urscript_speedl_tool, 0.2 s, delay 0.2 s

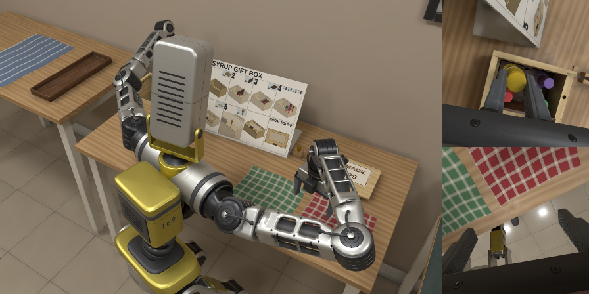R 273 959 815, 0 100 0, 68 0 -73, 110. L -155 948 1494, 33 93 -18, -48 0 -88, 23. Base. Camera 1150, 0 67 74, 100 0 0

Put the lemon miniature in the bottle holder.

speedl(in_tool([0.000, 0.000, 0.000, 0.00, 0.00, 0.00]), a=5) # right
rq_move(0) # right
speedl(in_tool([-0.042, 0.003, 0.110, 0.02, 0.00, 0.00]), a=5) # left
rq_move(254) # left
set_base([0.000, 0.000, 0.00])
